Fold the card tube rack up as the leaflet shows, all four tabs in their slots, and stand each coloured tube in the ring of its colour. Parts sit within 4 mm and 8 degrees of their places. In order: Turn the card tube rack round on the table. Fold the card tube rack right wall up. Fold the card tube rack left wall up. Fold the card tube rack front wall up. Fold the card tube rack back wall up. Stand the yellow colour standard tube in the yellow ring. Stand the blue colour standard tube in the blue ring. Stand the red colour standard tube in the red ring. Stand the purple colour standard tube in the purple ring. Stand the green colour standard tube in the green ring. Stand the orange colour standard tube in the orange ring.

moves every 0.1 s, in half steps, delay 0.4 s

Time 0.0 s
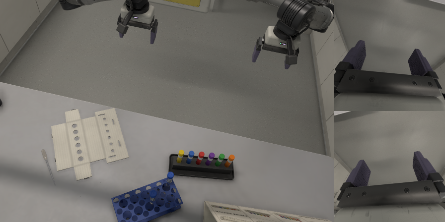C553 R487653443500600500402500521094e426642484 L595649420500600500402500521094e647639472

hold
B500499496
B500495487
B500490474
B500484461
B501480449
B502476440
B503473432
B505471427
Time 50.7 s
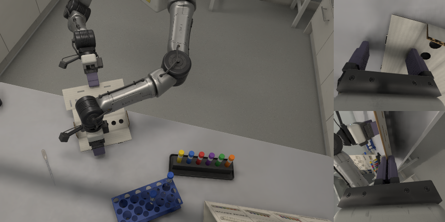C553 R447706431525554420483584551002e410705542 L454725380503600491468509594080e521673429

R498576510451500483500 L505450450506500502500
R500576506453500483500 L504462452507500503500
R497562503462502487500 L506478464
R497542501473502492500 L507490477
R499522502487500495500 L507498488
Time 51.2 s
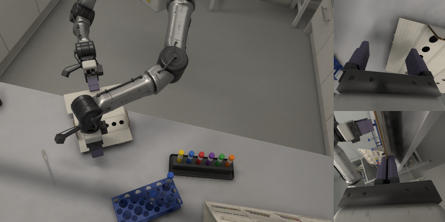C553 R446717433530527408491596526002e412717552 L455714372503600492468508594080e517668428

hold
hold
hold
hold
R500494500510500502500 L501500507
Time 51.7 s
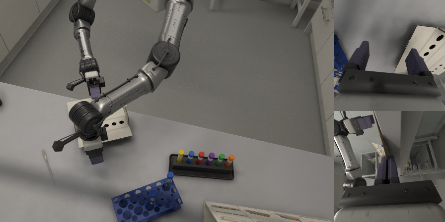C553 R446729434531499405500600499002e411719556 L457710365501600495467505594080e509664429

R502478501519500506500 L502500516
R503458497529500509500e520510497 L501502524498500499500e532500495
R505444493536500512500e516494483 L498504532
R500432489542500514500e506474464 L494508536496500499500
R499428491543500515500 L493516540496500499500
R499430493545500516500 L491526539496500499500
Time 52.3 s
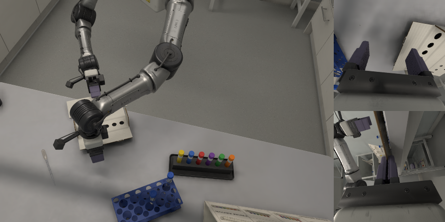C553 R446726434531510405497600509002e412721557 L457710367502600495468506594080e512665428

R501436492543500515500 L492532538496500499500
R504446489536500512500 L492540531
R506458490529500509500 L494544526
R503474493519500506500 L497544518
R501484496509500504500 L500538511
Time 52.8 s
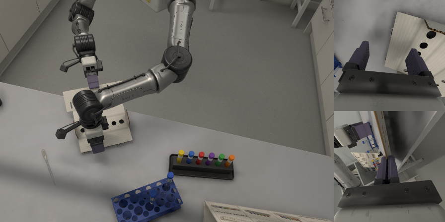C553 R446708432527549417484587547002e413712547 L455714377503600491468510594080e520667428

L501530507
R499494502500500500500 L500524504
L501518503
hold
R501494503
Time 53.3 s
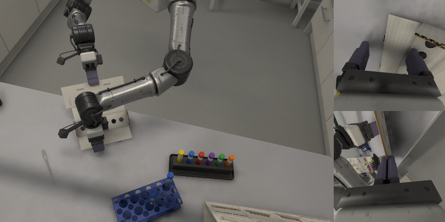C553 R447700429523566429479575563002e413698536 L454724382503600491468510594080e522672429

hold
hold
hold
L503504499
R499498502496500499500 L504496495
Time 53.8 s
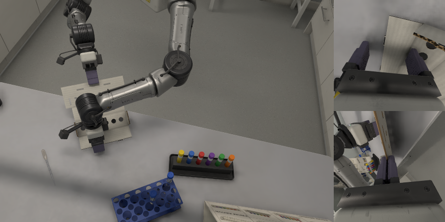C553 R447700429523567429478574563002e413698535 L454726383503600491468509594080e522673429

R499510504488500497500 L503478486
R498528506477500493500e493542534 L503460477
R495550507464500488500e498568555 L505444465500500500500
R494566510455500484500e507586569 L510438454504500501500
R494580515449500482500e515588577 L513448447506500502500
R496584516447500481500e514572572 L514462449506502502500
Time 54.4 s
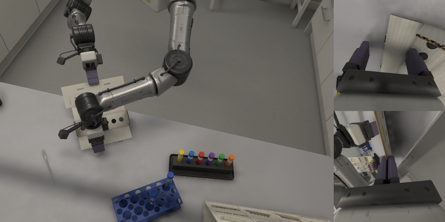C553 R447701430524562426480578559002e413699536 L454723381503600491468510594080e522672429

R497576514453500483500e501542552 L513478458504500501500
R497564507460502486500 L509492467
R495544502471502491500 L504498480
R498530499481500494500
R498514499491500496500
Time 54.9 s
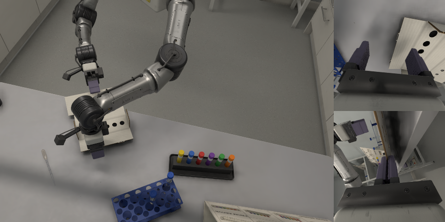C553 R446721433531522407493598521002e414719554 L457710369502600495468505595080e516665428

R500508500498500499500
hold
hold
L501510487493502497500
L499520476483502493500
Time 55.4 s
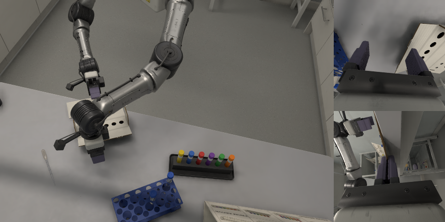C553 R445729434531500405500600500002e410719556 L458709365502600495468505594080e512663428

L498528478481502494500
L501530486481500494500
L504526495
L500520506494500498500
L494512515494500498500
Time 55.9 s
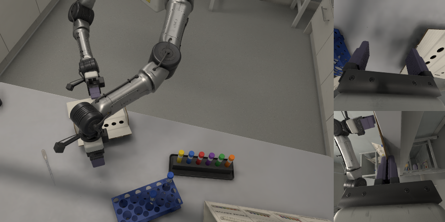C553 R445729434531499405499600499002e410718556 L458712362504599487469513594080e510664429

L490500520493500497500
L487472532489500496500
L483450547487502495500e537478493
L480450556484502496500
L480466556487500495500
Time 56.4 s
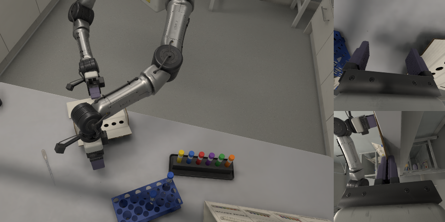C553 R445729434531500405499600499002e410718556 L457717362508597478469523592079e513667429

L479484558498500499500
L479496558514502503500
L480502555529502509500
L482502551540500514500
L483506549547500517500
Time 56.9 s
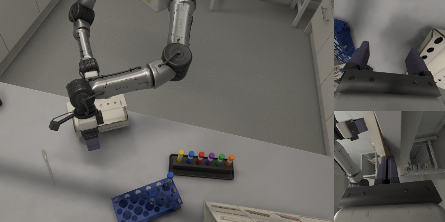C553 R445729434530500405500600500002e410719556 L453706374512593466470536588079e520664427

L483516549552500516500
L483524554554500517500
L482528555551500518500
L480530556549500517500e490524504
L478530556548500515500e484526507
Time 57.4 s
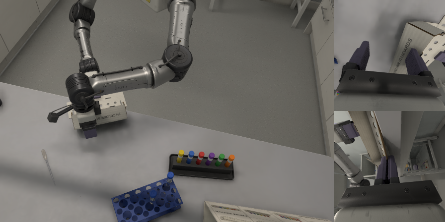C553 R445729434530500405500600500002e411719557 L449706387501600497469503595079e520665428

L482530546542500513500
L485532537538498513500
L491530529530498510500
L493524523523500507500
L497516514511500504500
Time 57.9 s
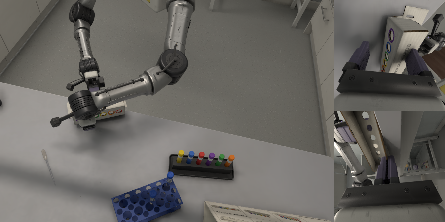C553 R445729433530500405500600500002e411719556 L444713401486590542472456585080e517672429

L498508506504500501500
hold
hold
R502502501 L503508508509498504500
R502500501 L505514515519498506500
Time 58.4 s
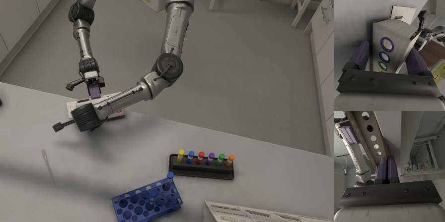C553 R445729433530500405500600500002e410719556 L441718407480578560476437574080e514678431

L505510515514500503500
L503502508
L501498503
R500500500
hold
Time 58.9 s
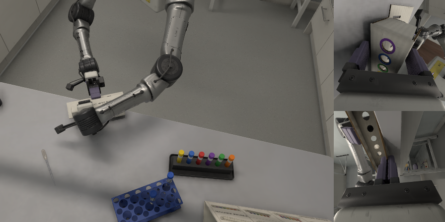C553 R445729434531500405500600500002e410719556 L442719409477571566477430567080e514680432

L500502500500500500496
hold
hold
L500502500500500500496
L500502500500500500496
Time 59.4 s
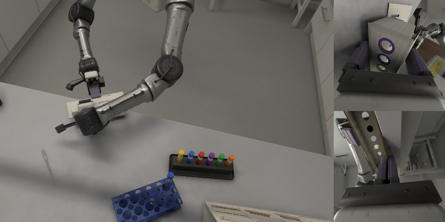C553 R445729434531501405500600501002e410719556 L442719409477571567477430567080e514681432

L500500500500500500496
L499500502500500500496
hold
L499502502498500499496
L498500506
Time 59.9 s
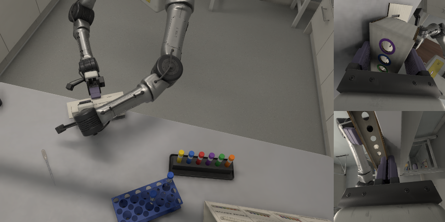C553 R445729434531501405500600501002e410719556 L442719409477571567477429567073e514681432

R500502500 L498498510498500499505
L495502517493500497500
R501504498 L492508525487500495500
R501506498 L492514531483500493500
L491518533480500492500
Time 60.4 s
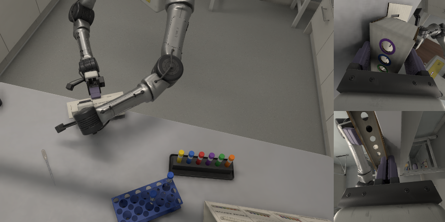C553 R445729434531501405500600501002e410719556 L442719410478572566477430568072e514681432

L491518533475500492500
L493520529473500492505
L494518519471500491505
L494518515471500491500
L494516515470500490500
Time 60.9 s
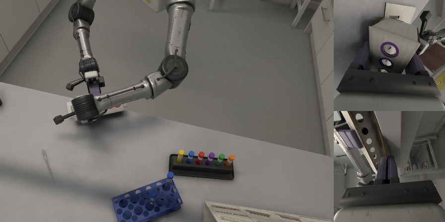C553 R445729434531500405500600500002e410719557 L440720414482583552473445579069e519680431

L493514517468500489505e497490497
L494512515472500489500e497486497
L495512513478500491505e494496500
L495512513485500494500e493502501
L495512513491500496500
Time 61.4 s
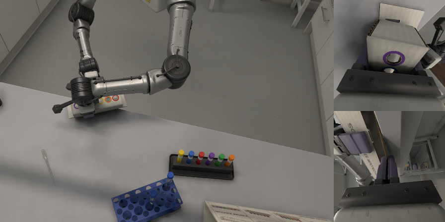C553 R445729434531500405500600500002e410719556 L439724419490596528469471591062e521680431

L495510513
L495508513502500501500
hold
hold
L496508511
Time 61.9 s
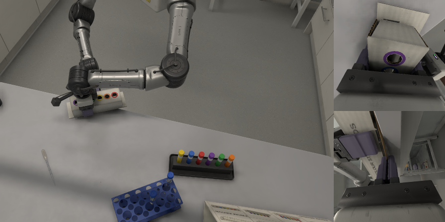C553 R445729434530500405500600500002e410719556 L438726421497600509468491594062e520677430

L496512509504500501500
L496514509502500501500
R502508501 L496516509498500499500
L496516509496500499500
L497516507496500499500
L497518507496498499500
L498518506494498498500
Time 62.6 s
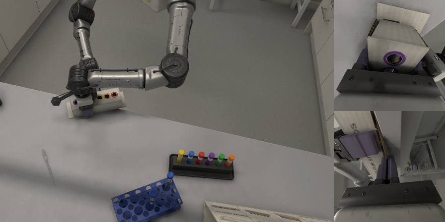C553 R445729434530500405500600500002e410719556 L438726421497600507468492595062e520677430

L499518504497500497500
L501518503499500497500
L501518503499500497500
hold
hold
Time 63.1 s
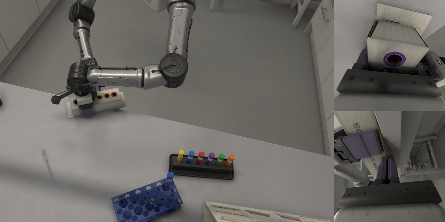C553 R445729434530500405500600500002e410719556 L438727421500600500468500595062e519677430

hold
R499500502500500500500
L502518501
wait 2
R501500503500500500515 L502510501503498499500
R501500503500500500511 L502504501504498500500
hold
